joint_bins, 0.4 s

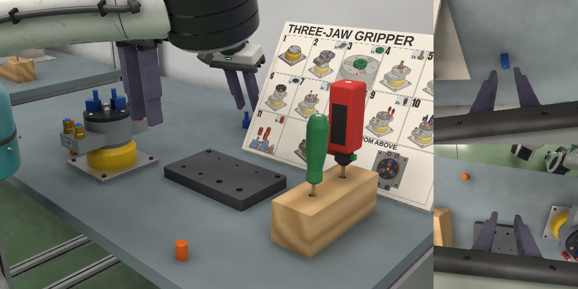R joints 94 48 -76 134 101 -99 73, 319 -161 179, 6 1 -100, -24 97 0, 33. L joints 83 5 -87 45 62 -77 67, 693 113 60, 36 16 -92, -41 91 0, 33. Torso joints 382. Base. Camera 53 -853 414, 46 81 -37, 86 -50 -3

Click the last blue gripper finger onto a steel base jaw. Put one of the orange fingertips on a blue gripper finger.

114 182 132 140 123 129 85 67 128 128 128 128 128 128 128 66 128 128 128 128
